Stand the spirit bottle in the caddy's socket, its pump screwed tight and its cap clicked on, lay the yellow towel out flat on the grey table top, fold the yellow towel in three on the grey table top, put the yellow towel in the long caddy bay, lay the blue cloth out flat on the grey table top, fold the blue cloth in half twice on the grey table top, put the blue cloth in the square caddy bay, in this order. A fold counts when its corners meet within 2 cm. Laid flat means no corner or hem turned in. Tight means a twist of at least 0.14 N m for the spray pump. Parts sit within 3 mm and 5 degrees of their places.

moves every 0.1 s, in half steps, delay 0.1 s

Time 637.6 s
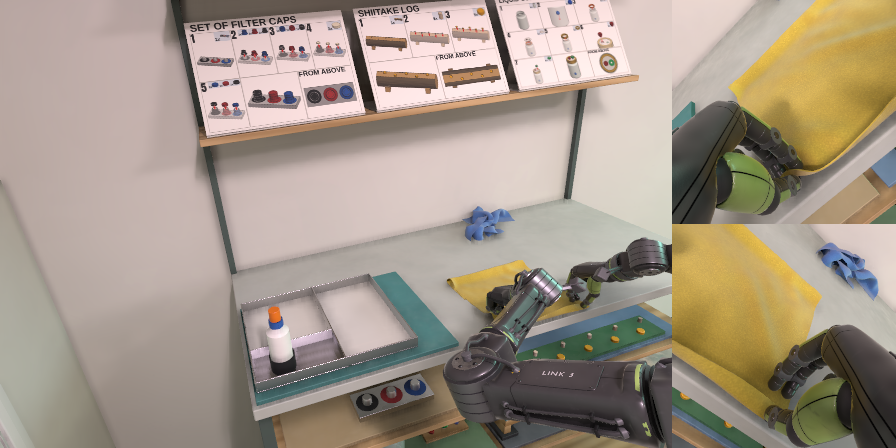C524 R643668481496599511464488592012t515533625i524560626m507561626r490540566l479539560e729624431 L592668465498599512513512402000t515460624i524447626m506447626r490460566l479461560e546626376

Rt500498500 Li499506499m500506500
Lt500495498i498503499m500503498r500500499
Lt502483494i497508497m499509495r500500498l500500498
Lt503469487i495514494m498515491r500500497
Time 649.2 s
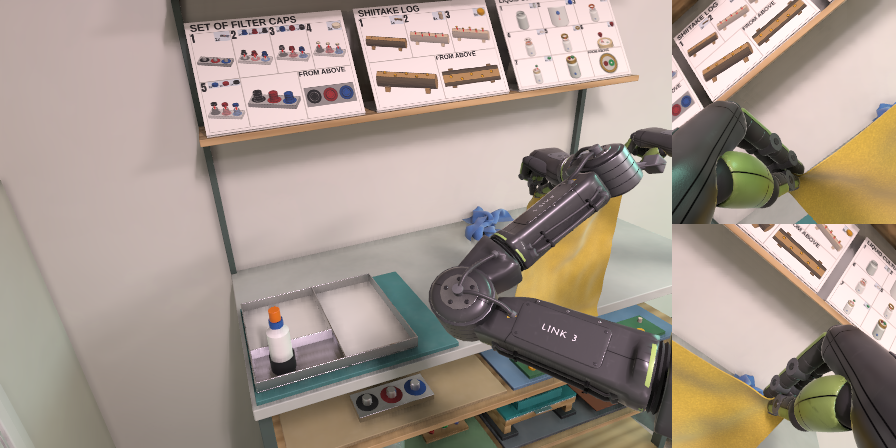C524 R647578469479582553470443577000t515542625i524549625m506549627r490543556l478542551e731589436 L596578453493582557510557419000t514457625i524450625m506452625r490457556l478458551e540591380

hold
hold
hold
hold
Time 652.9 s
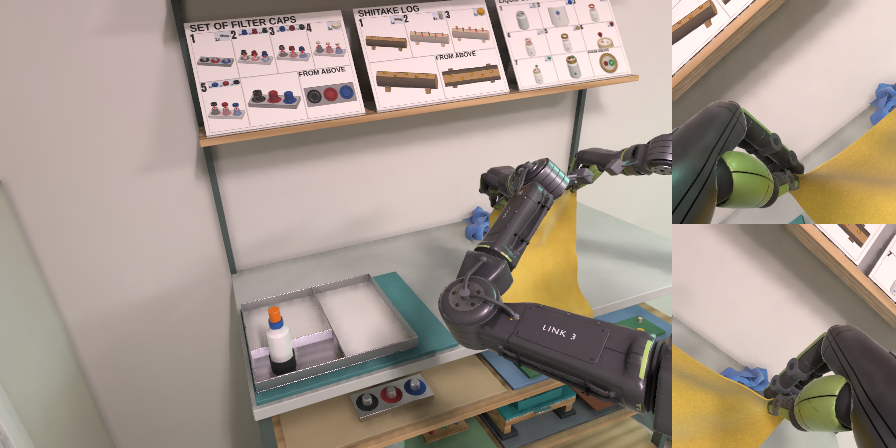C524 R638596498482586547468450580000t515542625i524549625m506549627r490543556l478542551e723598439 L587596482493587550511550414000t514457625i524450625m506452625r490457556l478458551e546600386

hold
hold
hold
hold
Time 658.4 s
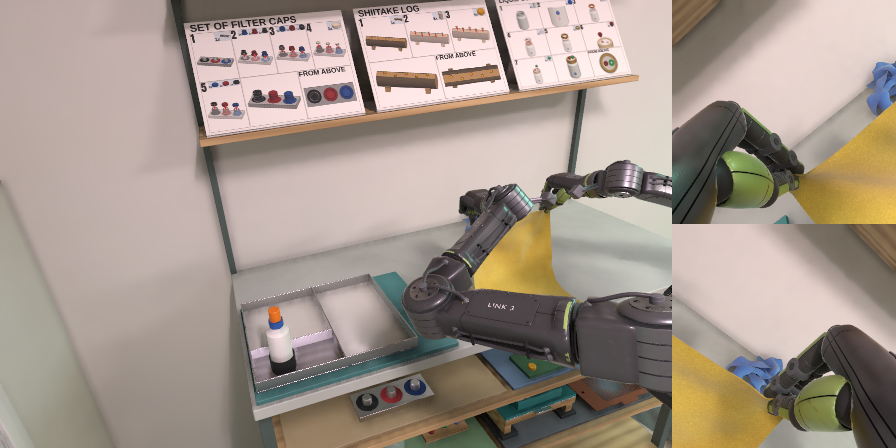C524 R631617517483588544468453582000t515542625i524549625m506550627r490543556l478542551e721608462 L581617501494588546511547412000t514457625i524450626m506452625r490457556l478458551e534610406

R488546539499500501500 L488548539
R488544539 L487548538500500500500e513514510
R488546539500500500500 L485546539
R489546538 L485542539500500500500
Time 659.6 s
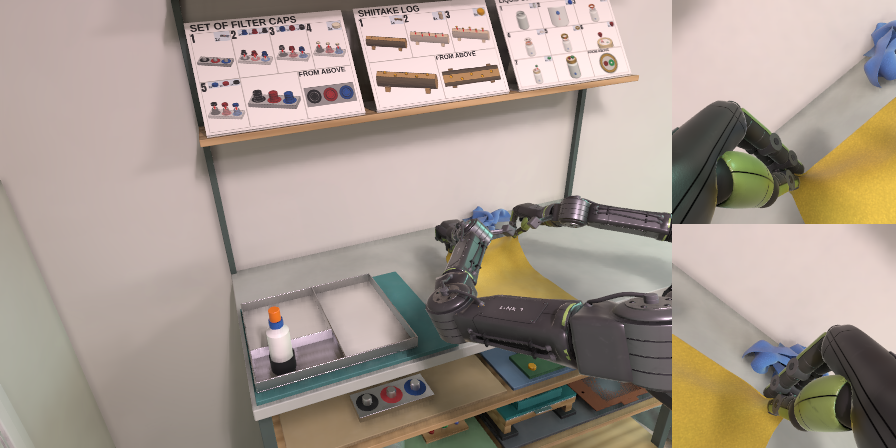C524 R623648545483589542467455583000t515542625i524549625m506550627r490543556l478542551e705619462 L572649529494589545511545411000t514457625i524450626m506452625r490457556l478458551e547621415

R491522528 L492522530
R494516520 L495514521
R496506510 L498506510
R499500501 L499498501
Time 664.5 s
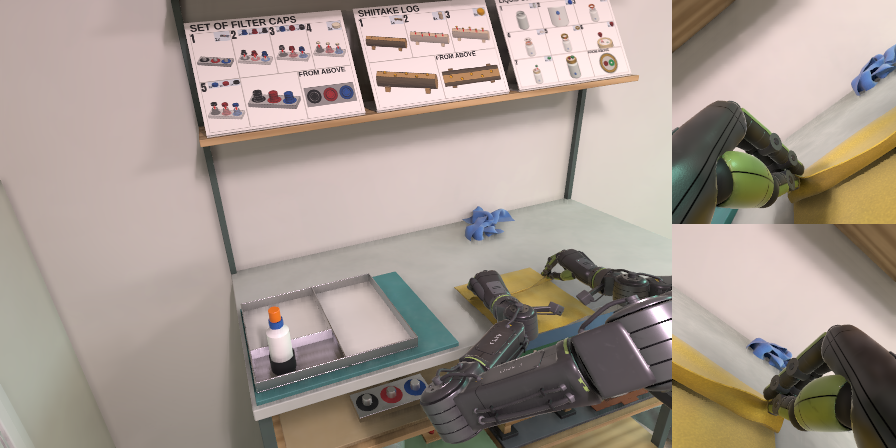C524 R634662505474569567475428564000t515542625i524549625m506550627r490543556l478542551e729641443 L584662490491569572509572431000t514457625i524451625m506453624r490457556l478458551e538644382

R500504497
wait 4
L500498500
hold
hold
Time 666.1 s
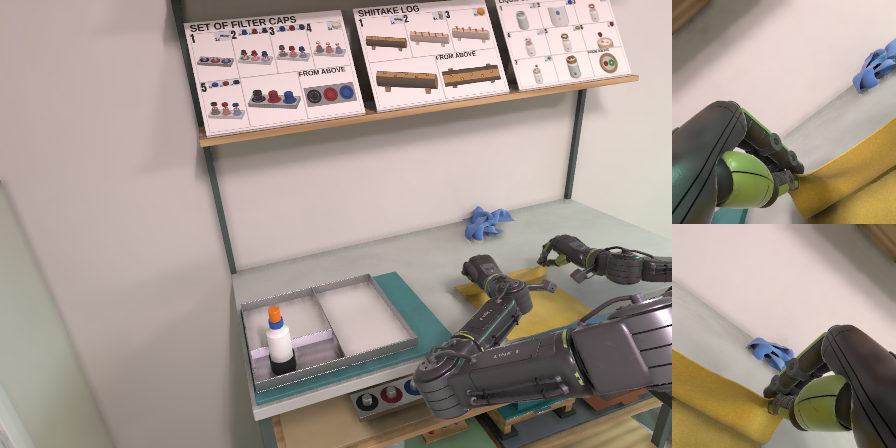C524 R632653512477576560472436571000t515542625i524549625m506550627r490543556l478542551e727635449 L581653496492576564510564424000t514457625i524451625m506453625r490457556l478458551e536637388

R484450546486500494500 L487448546484500498500
R485462551486500494500 L486458549486500497500
R485474554487500496500 L486472552487500498500e511460545
R485484559489500497500 L485486556487500498500
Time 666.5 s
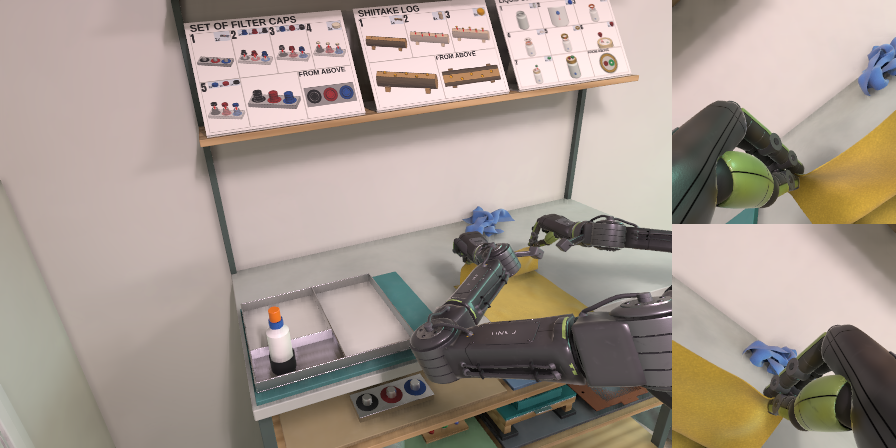C524 R629645522480583551469445578000t515542625i524549625m506550627r490543556l478542551e721626456 L578644507493583555511555417000t514457625i524450625m506453625r490457556l478458551e536628399

R482492562489500497500 L483496558487500498500
R484502555490500496500 L485504554490500498500
R485508545492500497500e464480515 L487506546493500498500
R491512534496500499500 L490512532494500500500
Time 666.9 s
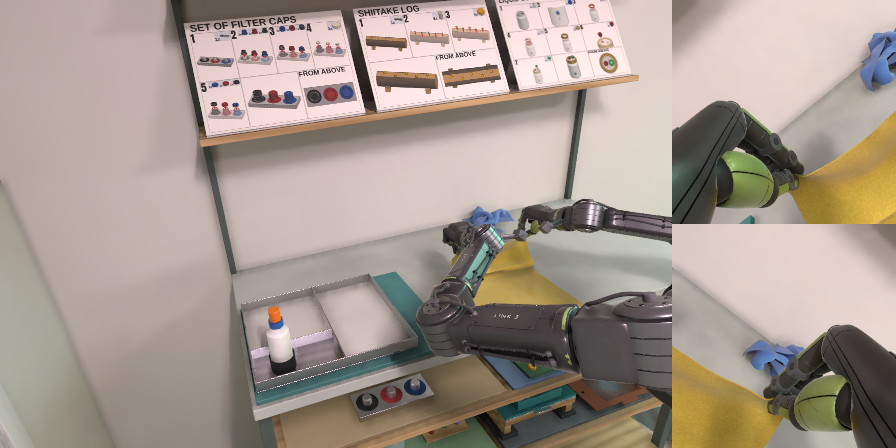C524 R625645535483588544468453582000t515542625i524550626m506550627r490543556l478542551e713620460 L575645519494588547511548413000t514457625i524450625m506452625r490457556l478458551e540622408

R494514523499500499500 L493514521
R498508510499500499500 L496508510
L499502501500500500500m498515490
hold
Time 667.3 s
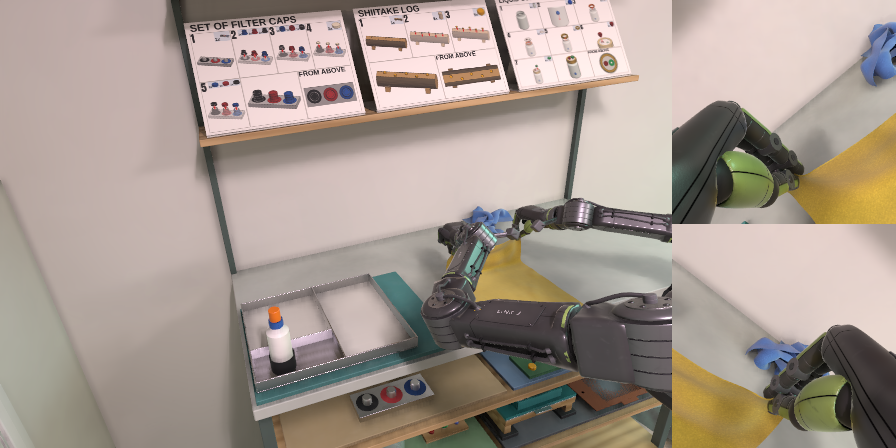C524 R624647539484589542467455583000t515542625i524550626m506550627r490543556l478542551e708619462 L573647523494589545511546412000t514457625i524450625m506452625r490457556l478458551e543621411

hold
hold
hold
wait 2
R503492492501500501500 L504492490
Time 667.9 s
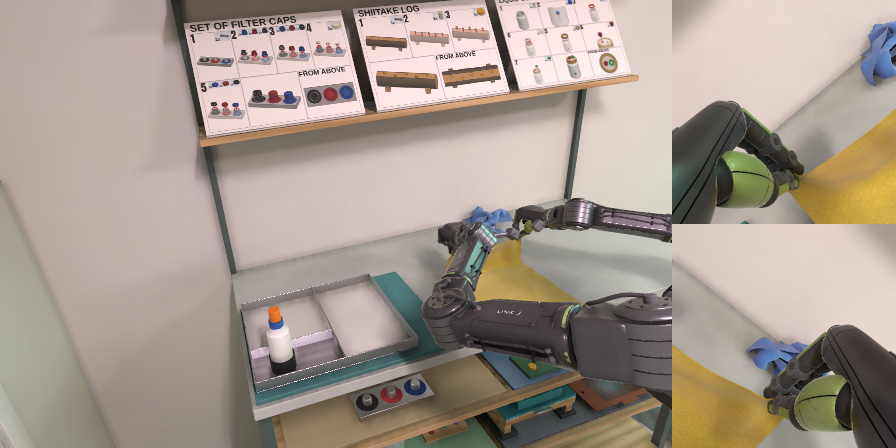C524 R624647539484589542467455583000t515542625i524550626m506550627r490543556l478542551e709619462 L573647523494589545511546412000t514457625i524450625m506452625r490457556l478458551e544621411

R506486483 L506484483503500500500
R509482475504500501500 L506480475504500501500e486496488
R509482466506500503500 L506482466506500500500
R512490461508500503500 L511488459508500500500
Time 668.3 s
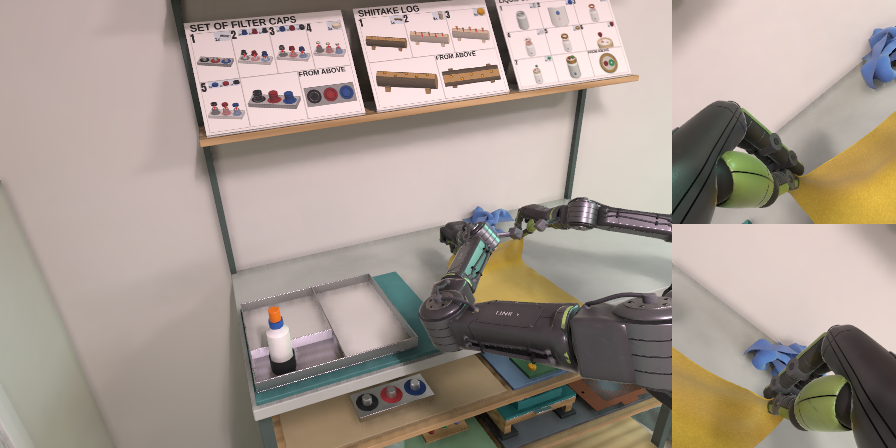C524 R625645536483588544468453582000t515542625i524550626m506550627r490543556l478542551e711619461 L574645520494588546511547412000t514457625i524450625m506452625r490457556l478458551e542621410

R513500456508500503500 L512500455510500502500
R515508455510500504500 L515508455511500503500
R513512456513500504500 L515512455511500503500
R513518456513500504500 L513516456513500502500
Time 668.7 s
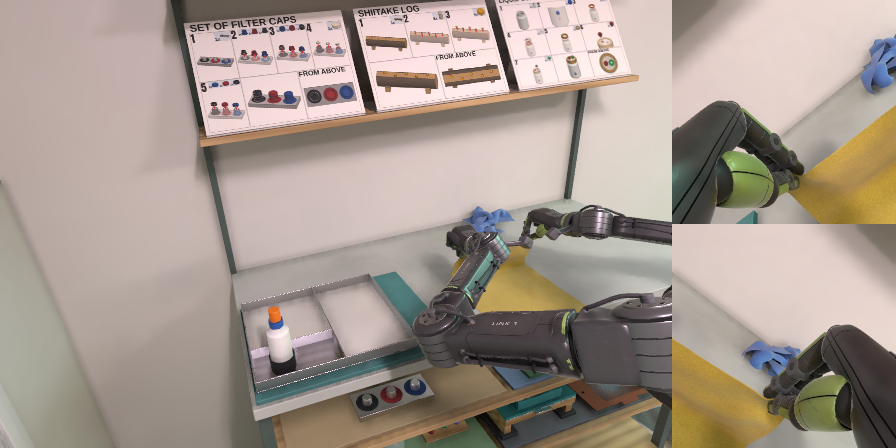C524 R628645528481585549469447579000t515542625i524550626m506550627r490543556l478542551e718623458 L577645512493585553511553416000t514457625i524450625m506452625r490457556l478458551e538625403

R511520456513500504500e524526479 L512522458514500500500e494530465
R511524459514500506500 L511528462516500502500
R511528462514500506500 L512530466514500503500
R509532466513500504500 L509530469513500502500
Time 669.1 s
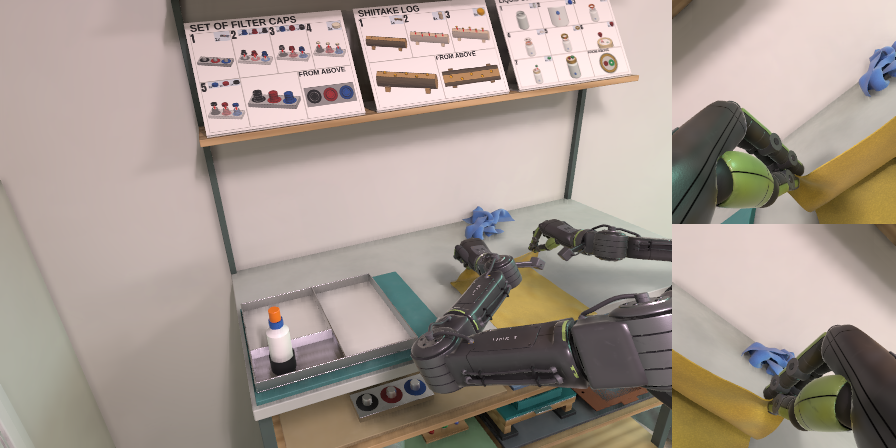C524 R630649519477578558471438573000t515542625i524550626m506550627r490543556l478542551e723630454 L579649503492579561510562422000t514457625i524451625m506453625r490457556l478458551e536632395

R508528473510500504500 L506528475511500500500
R506526480508498503500 L505526482510500502500
R504520487506500503500 L504520487507500502500
R503512492 L503510492
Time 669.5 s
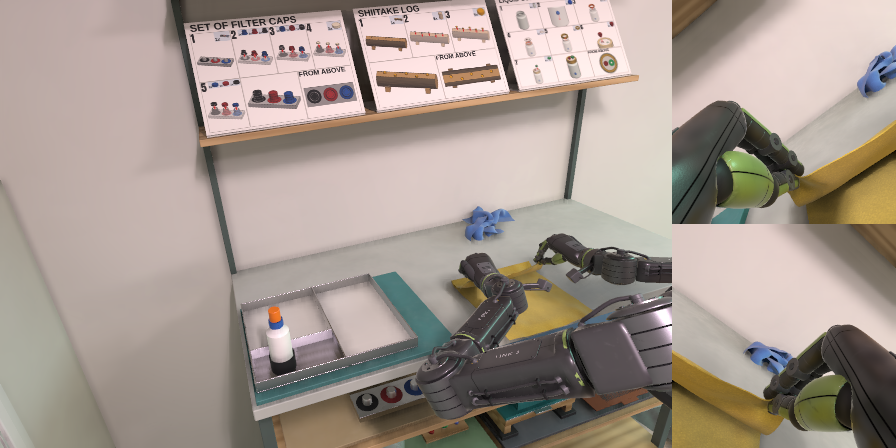C524 R632655514475573564473432568000t515542625i524549625m506550627r490543556l478542551e726636448 L581655498491573568509568428000t514457625i524451625m506453624r490457556l478458551e537639389

hold
hold
hold
hold
R503504494503500500500 L503504494504500501500
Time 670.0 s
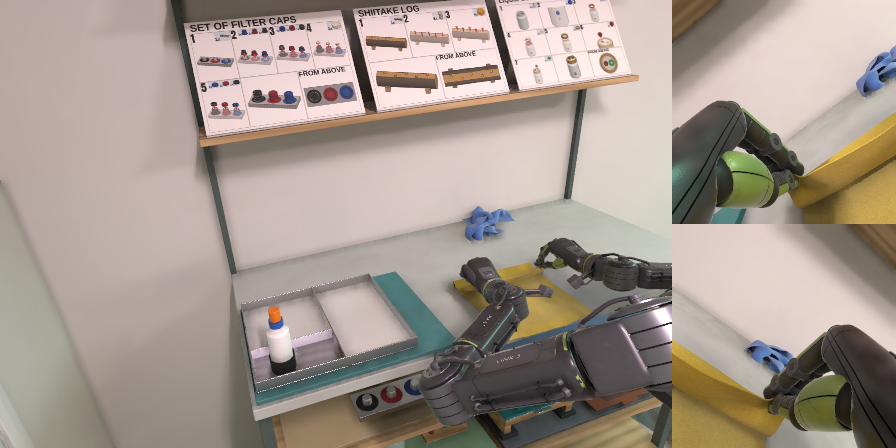C524 R632657513474572564474431567000t515542625i524549625m506550627r490543556l478542551e726638447 L581657497491572569509569428000t514457625i524451625m506453624r490457556l478458551e538640388

R504512487507500502500 L503514489507500502500
R506522480508500503500 L504522485507500502500e504516485
R506524477510500504500 L506524480510500502500
R506526477511500503500e506518483 L506526477513500502500
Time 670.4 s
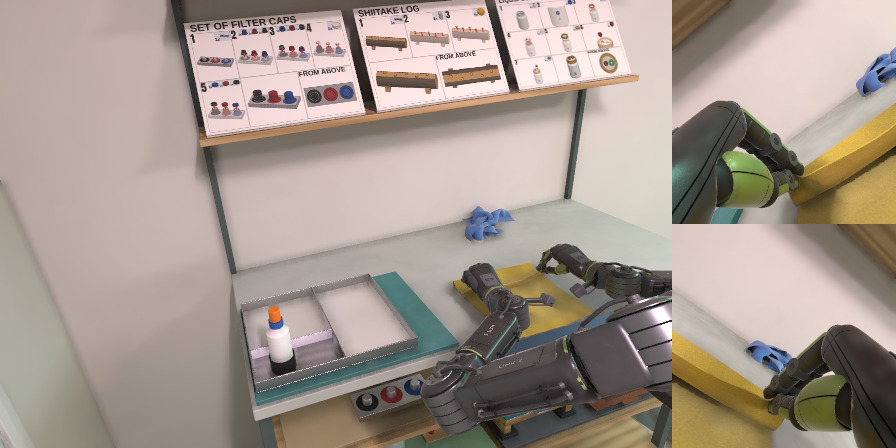C524 R633661510473569567475427564000t515542625i524549625m506550627r490543556l478542551e727640445 L581660495490569572509573432000t514457625i524451625m506453624r490457556l478458551e539643385

R506526477511500503500 L507524479513500502500
R507522482510500504500 L506520483510500502500
R504518485507500504500 L504516485508500500500
R503508492506500503500 L502508490
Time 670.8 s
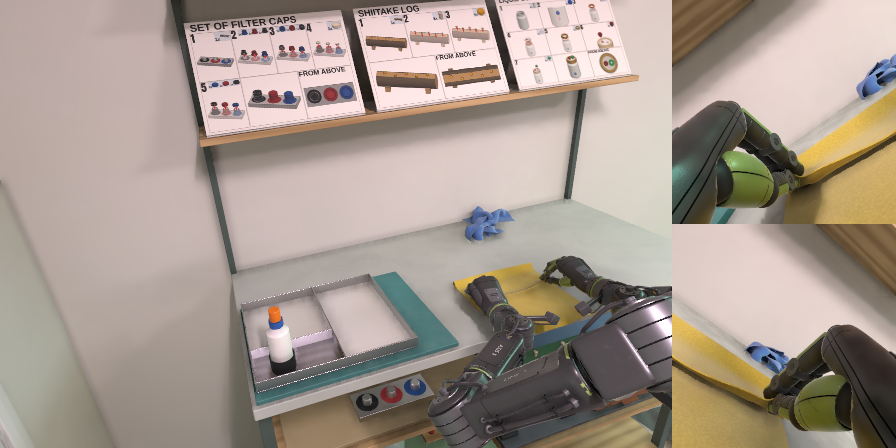C524 R634666506472563572477422558000t515542625i524549625m506549627r490543556l478542551e728644441 L583665492490563577508578438000t514457625i524451625m506453624r490457556l478458551e541648380

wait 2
L501498499
Rt504536482 L501498499t505464481m498514491
R500492503t503527488i496489495m499488492r500499502l500499501 L499494504t504474487i496512494m499509494r500501502l500501501
R500488506t501511495i498498498m500497496r500499504l500499503 L497490508t502490495i499502498m500500498r500501503l501502505
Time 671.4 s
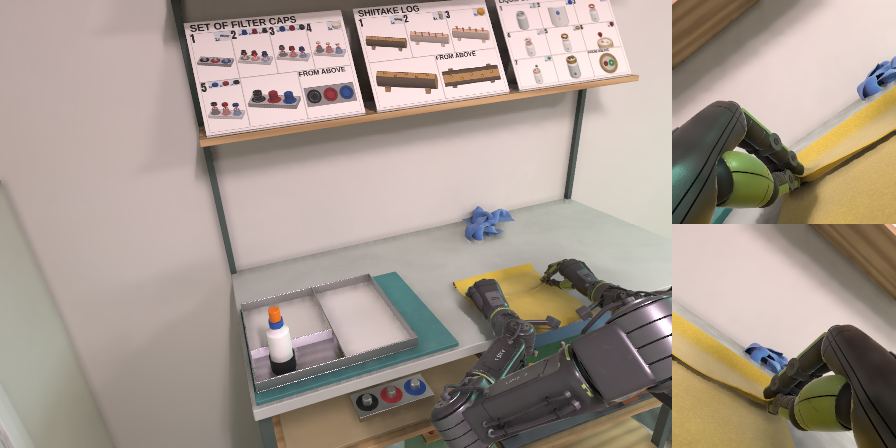C524 R634667506471561573478421557000t515542625i524549625m506549627r490543556l478542551e728645440 L583666491490562578508579439000t514457625i524451625m506453624r490457556l478458551e541649379

R500486506t501489499i500513500m501516500r500497507l501497506 L498486507t501513500i500491499m501484501r500502508
R500486503t501486499i500515500m502517499r500498507l501498507 L501486501t502515500i501485501m502482502r500501505l501501506
Rt500483499i499515499m501515499r500499505 L501490499t501516500i500484500m502483502
Rt500492500i500506500m500505499 Lt500507500i500491500m501493501r500500502l500501502
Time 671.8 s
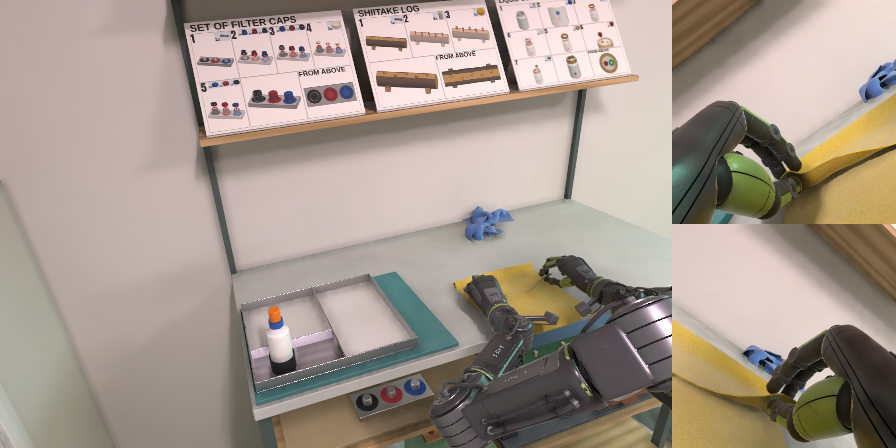C524 R634664507471561573478421557010t515536624i524560625m506561626r490540563l479539557e728645441 L583664493490562578508579439010t515466624i524442625m506440625r490459563l479460557e541648380

Rt500498500m500499500r500500502l500500501 Lt500501500i500498500m501499500l500500502
Rt500501501i500498501 Li500502500m500502499r500500502l500500501
R500498497i500499500m500499500 L501498496i500501500m500501500r500500502
R503496489 L504498487501500501500
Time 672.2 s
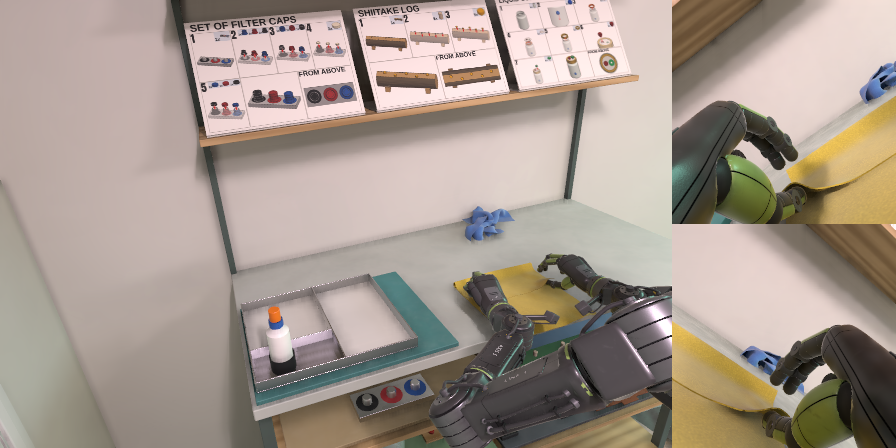C524 R634664507471561573478421557023t515528624i524566626m506565625r490540566l479539559e728645441 L582664493490562578508579439023t515472624i524434625m507434625r490459565l479461559e541648380

R506496477t500498500i500502500m500502500 L507496479t500502500i500498500m500499500r500501501
R512494466503500500500t500498500i500502500 L510494465504500501500e495500483
R515494458504500501500t500498500i500502500m500503500 L513494454506500500500t500502500i500498500m500498500
R515492449506500503500e520504483 L515494446506500500500
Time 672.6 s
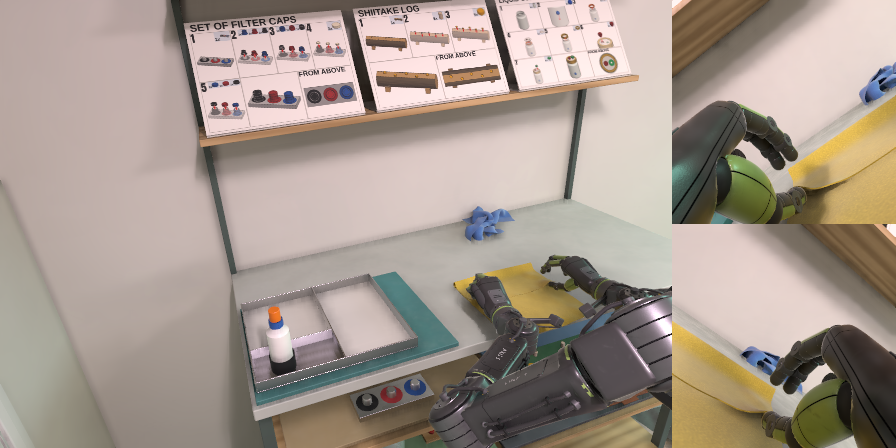C524 R635664503471561574478421557025t515527624i524567626m506566625r490540566l479539559e730645439 L584664488489561579507580440025t515473624i524433625m507434625r490460566l479461560e540649377

R515494444507500504500t500498500i500502500m500502500 L516492445507500502500t500502500i500498500m500498500
R516494445508500503500 L515496444507500502500
R516496445507500502500t500498500i500502500m500501500 L515498444507500502500t500502500i500498500m500498500
R515494446507500502500 L515498444508500500500e495500466
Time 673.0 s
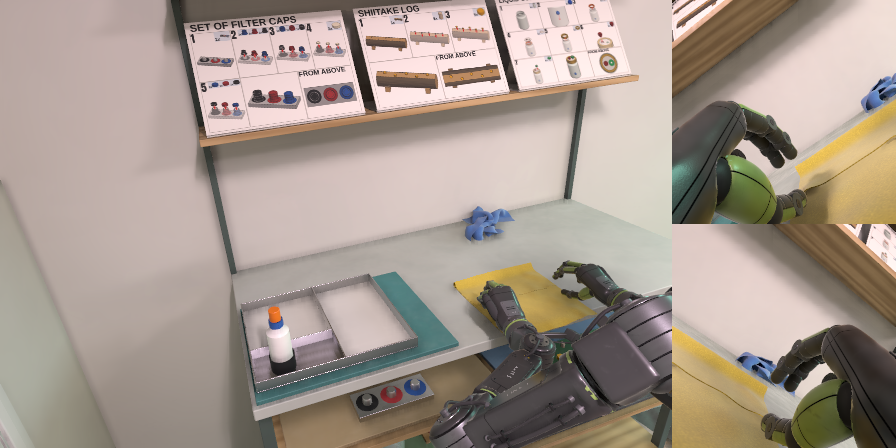C524 R638662492470556577479417553029t515525624i524569625m506569625r490540566l479539559e734647434 L587663477489557582507582444029t515475624i524431625m507431625r490460566l479461560e539650369

R515496446506500503500 L515498444508500500500
R516500448507500504500e514506480 L515500444507500502500
R516504448508500503500 L514502445507500502500
R515502449507500502500 L514502448507500502500
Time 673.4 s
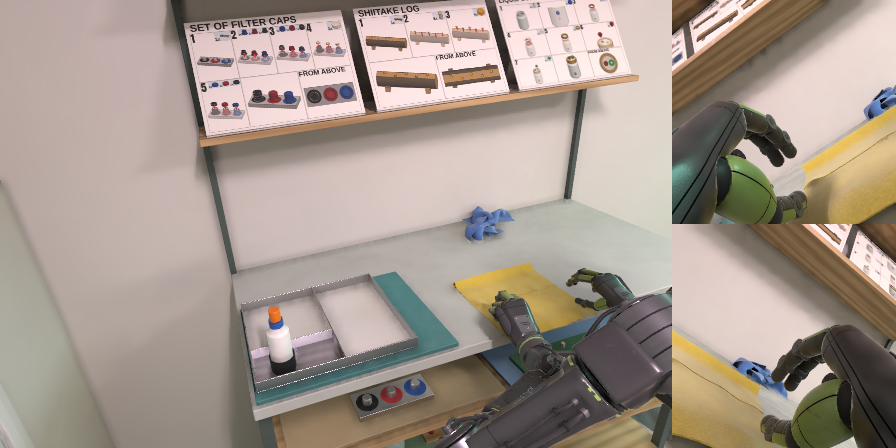C524 R642662481468552579481415549030t515524624i524570625m506569625r490540566l479539559e738648429 L590662465489552585506585448031t515476624i524430625m507430625r490460566l479461560e539651362

R512502452506500503500 L513500454507500502500
R511504462506500503500 L512502463506500500500
R508504470 L508502473
L504500485
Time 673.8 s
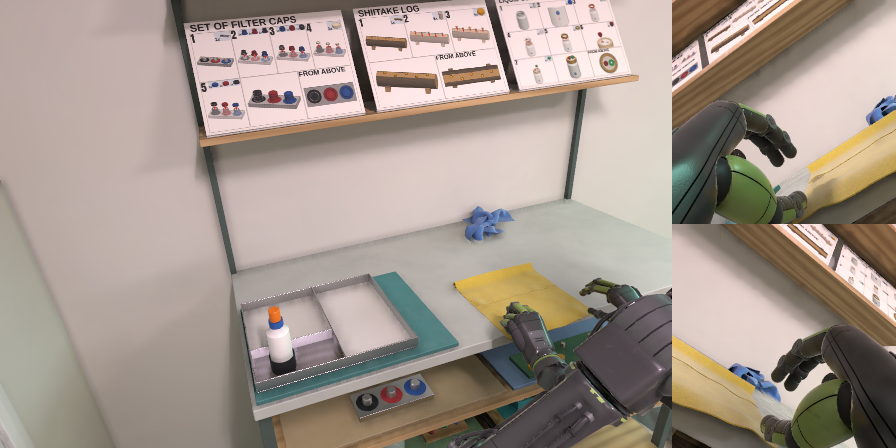C524 R645663471468548582483412544030t515524624i524570625m506569625r490540566l479539559e741650425 L593663455488548587506588453031t515476624i524430625m507430625r490460566l479461560e539651355

R501500496 L501498496
hold
hold
hold
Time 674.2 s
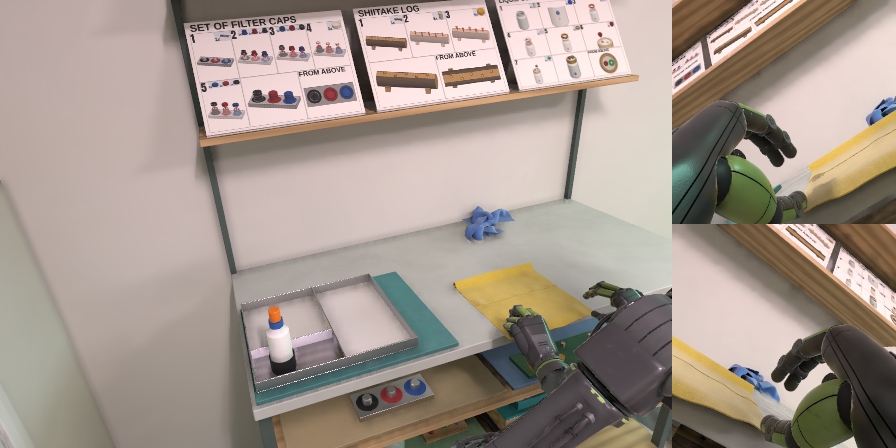C524 R645663469468547582483412544030t515524624i524570625m506569625r490540566l479539559e741650423 L593663453488548587506588453031t515476624i524430625m507430625r490460566l479461560e539651354

hold
L500500500
hold
R500500503 L501500501
hold
R500498500
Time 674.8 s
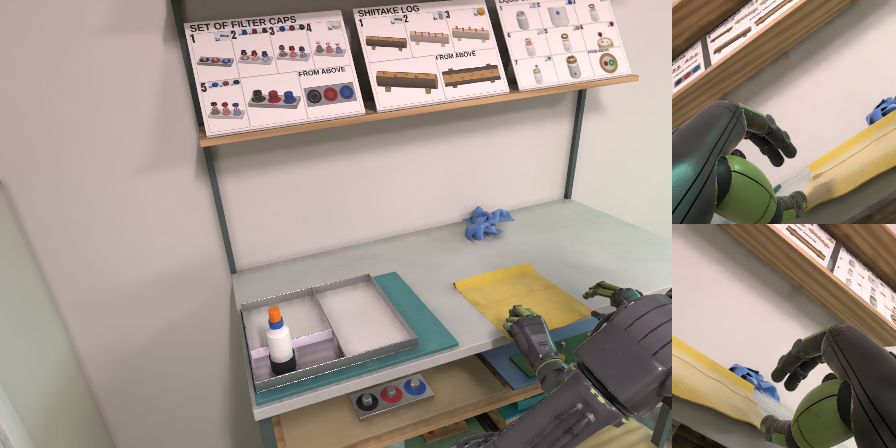C524 R645663469468547582483412544030t515524624i524570625m506569625r490540566l479539559e741650424 L593663453488547587506588453031t515476624i524430625m507430625r490460566l479461560e539651354

hold
R500500497 L500500497
R501504496 L503504497
R501508496 L503510497
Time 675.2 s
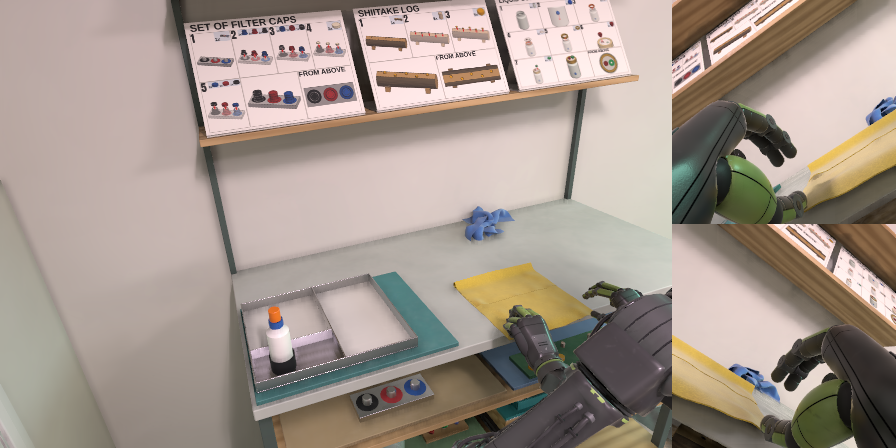C524 R645663469468547582483412544030t515524624i524570625m506569625r490540566l479539559e741650424 L593663453488547587506588453031t515476624i524430625m507430625r490460566l479461560e539652354

R501510499 L503510497
R501510499 L503510497
R500510497 L503510497
R499510499e496500504 L501512499
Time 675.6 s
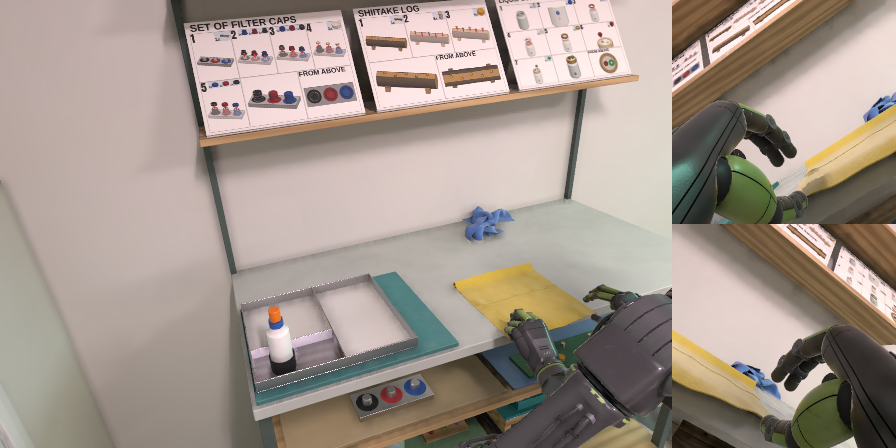C524 R645666469468547582483412544030t515524624i524570625m506569625r490540566l479539559e741651423 L594666453488547587506588453031t515476624i524430625m507430625r490460566l479461560e540652354

R500510500 L500510500
R499510501 L501510501
R499512501 L501510501
R500510503 L500508503
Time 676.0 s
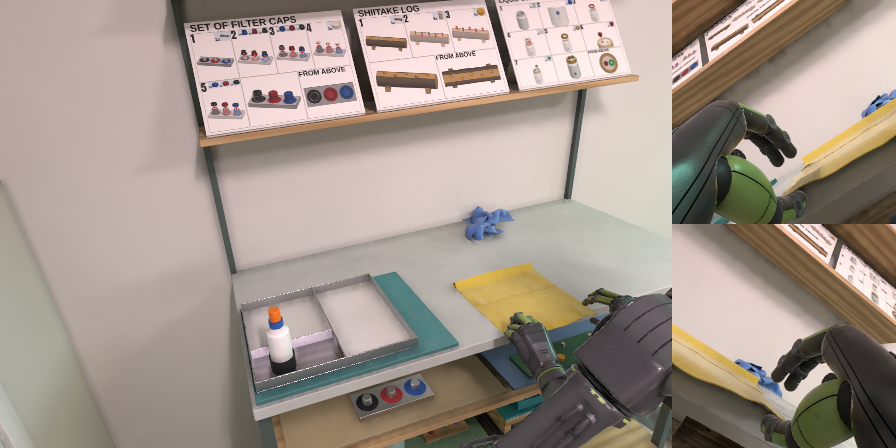C524 R645668469468547582483412544030t515524624i524570625m506569625r490540566l479539559e740651423 L594669453488548587506588453031t515476624i524430625m507430625r490460566l479461560e541653354

R500506506 L498506507e498498510
R497504508 L498504510
R496502510 L496504510
R497502508 L496500510
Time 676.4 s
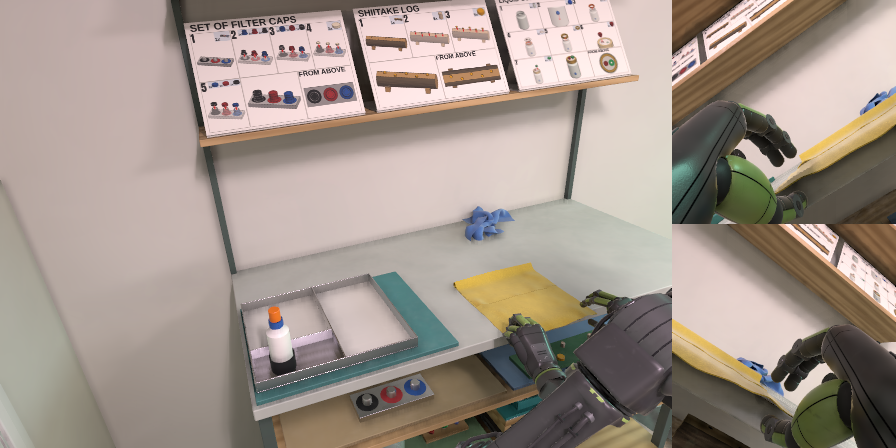C524 R645670470468547582483412544030t515524624i524570625m506569625r490540566l479539559e739651423 L594670455489548587506588453031t515476624i524430625m507430625r490460566l479461560e541653355

R498498510 L497496508
R498494510 L498494510
R497492508 L498492510
R497492506 L497492508
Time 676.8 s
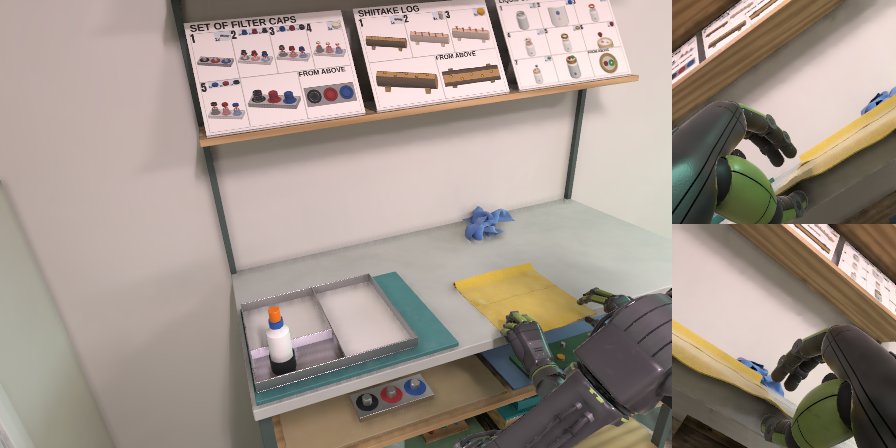C524 R644670473468547582483412544030t515524624i524570625m506569625r490540566l479539559e739651424 L593670457488547587506588453031t515476624i524430625m507430625r490460566l479461560e541653356

R499488504 L499490504
R500486503 L499488501
R499486501 L500486500
R499486501 L500486500
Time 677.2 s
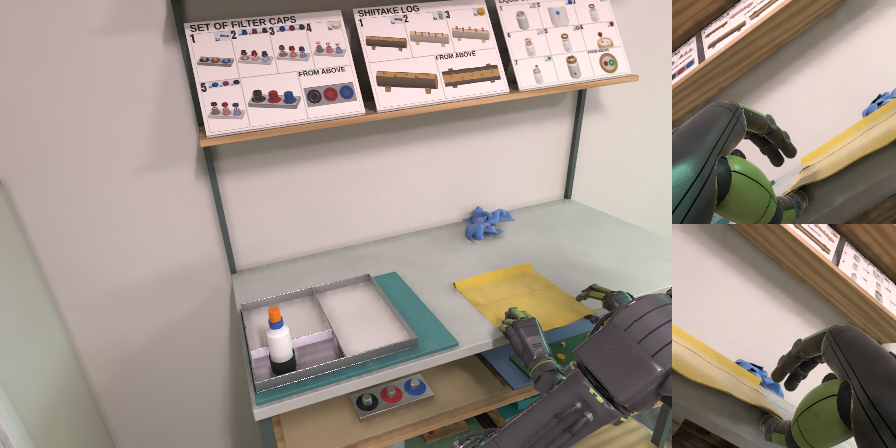C524 R644668474468547582483412544030t515524624i524570625m506569625r490540566l479539559e739651425 L593668458488548587506588453031t515476624i524430625m507430625r490460566l479461560e541653357

R499486501 L499486501
R500488503 L497486503501500501500
R500488503 L500486503
R500490503 L500488503
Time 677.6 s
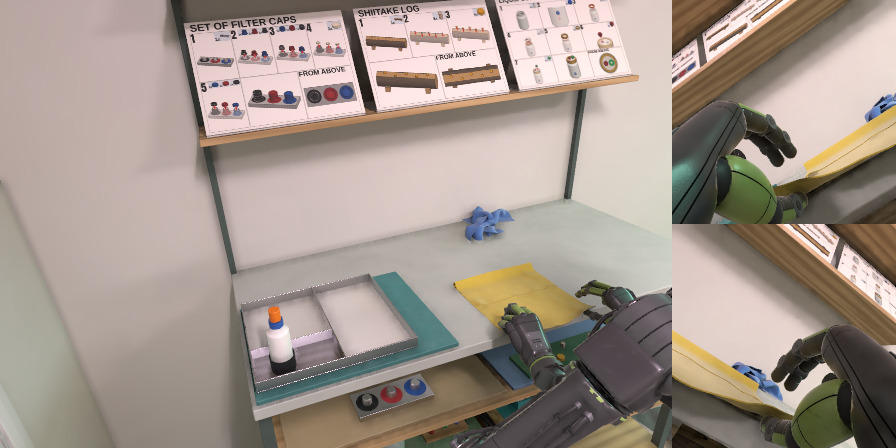C524 R643665474468547582483412544031t515524625i524570625m506569625r490540566l479539559e739650425 L592665458488547587506588453032t515476624i524430625m507430625r490460566l479461560e540652357

R500490506 L497490506
R498492507 L497494506
L499496504
hold
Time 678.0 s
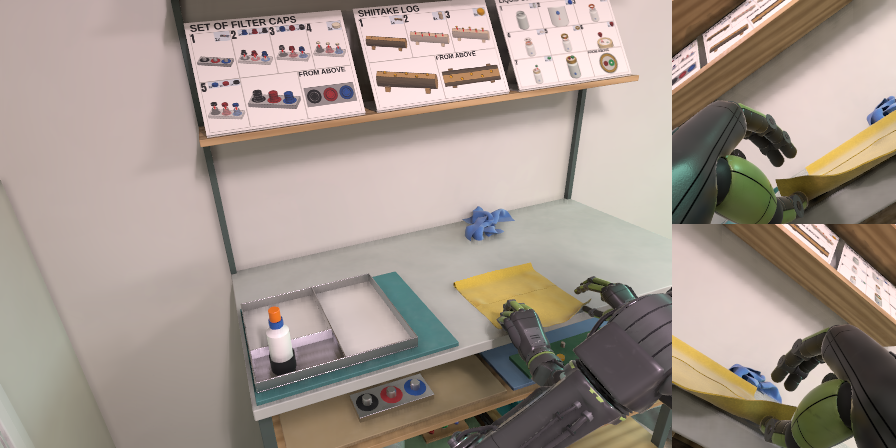C524 R643663475468547582483412544031t515524625i524570625m506569625r490540566l479539559e739650426 L592663460488547587506588453032t515476624i524430625m507430625r490460566l479461560e540652358

hold
hold
R500498500496500499500 L501498501494500497500
R500498503489500494500t500501500i500499500 L500498503487500498500t500499500i500501500m500501500
R500498506482500493500 L499496504480500497500
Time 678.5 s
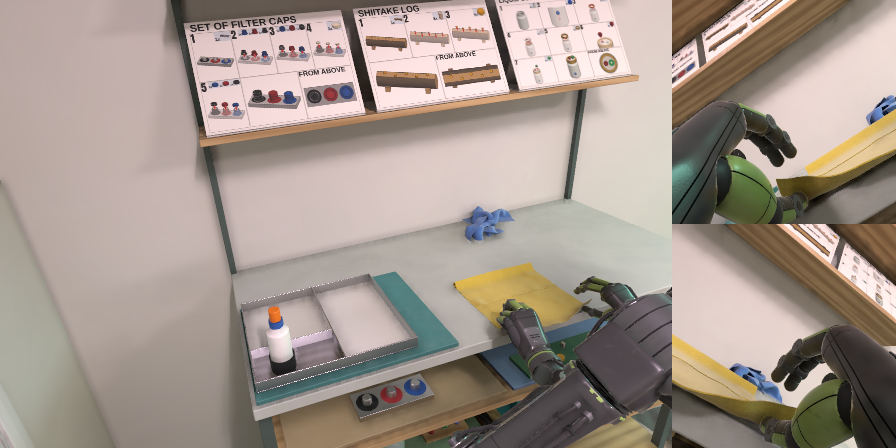C524 R643664475468549581482413545031t515524625i524570625m506569625r490540566l479539559e739650426 L592664460489549587506587452032t515476624i524430625m507430625r490460566l479461560e540652358

R497498506476500490500t500502500e500488517 L498496507475500497500t500499500i499500500
R497498506473500490500t500501500i500499500m500499500 L500498506472500497500t500499500i500501500
R499500504473500490500m500500501 L500500503470500495500i501500500
R499500501473500490500t500506499i500497500m500498500r500500499 L500500503470500495500t500494499i500503500m499503499r500500499e488486528
